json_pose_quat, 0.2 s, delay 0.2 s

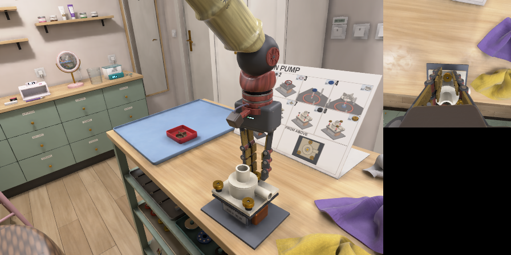R 629 -67 99, 1 0 -100, 10 -99 0, 27. Camera 209 -385 466, 54 73 -42, 77 -63 -11
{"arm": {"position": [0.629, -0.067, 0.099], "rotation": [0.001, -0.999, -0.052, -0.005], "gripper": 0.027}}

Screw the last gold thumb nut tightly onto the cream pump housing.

{"arm": {"position": [0.628, -0.072, 0.100], "rotation": [0.003, -0.963, 0.269, -0.004], "gripper": 0.015}}
